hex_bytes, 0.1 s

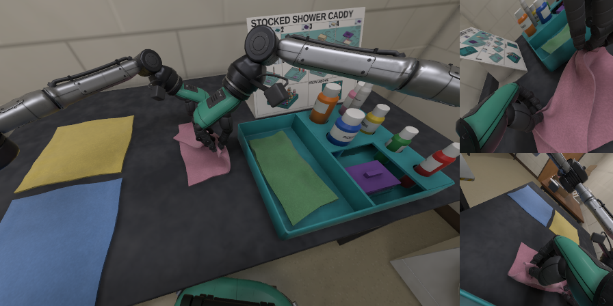R -41 296 272, 0 100 0, -97 0 -26, 1, tips 15 35 124, 19 51 126, 2 52 126, -13 49 123, -27 49 110. L -99 360 440, 1 100 0, -97 1 -25, 3, tips 16 -39 124, 22 -57 125, 4 -57 126, -12 -51 122, -28 -53 109. Base. Head 6 37. Camera 387, -2 77 64, 100 2 0

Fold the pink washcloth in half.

7FE868840800800800FFF800800800800800800800800800800800800800800800800800800800800800FFF800800800800800800800800800800800800800800800800800800800800
